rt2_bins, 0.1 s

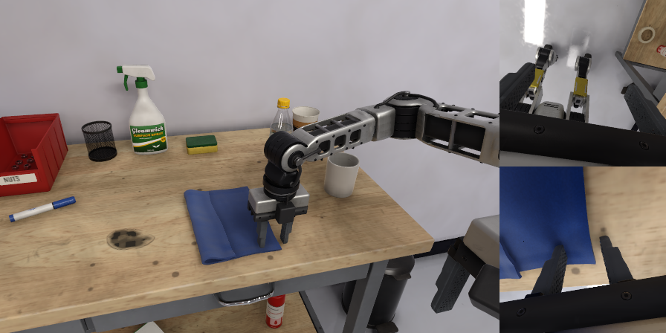R 407 -453 915, 5 0 -100, -100 -7 -5, 42. L 335 -65 1111, 0 0 -100, 0 -100 0, 110. Camera 596 43 1407, -22 -83 -51, -97 25 2

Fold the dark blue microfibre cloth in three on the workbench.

0 130 128 128 128 128 128 184 128 128 128 128 128 128 0
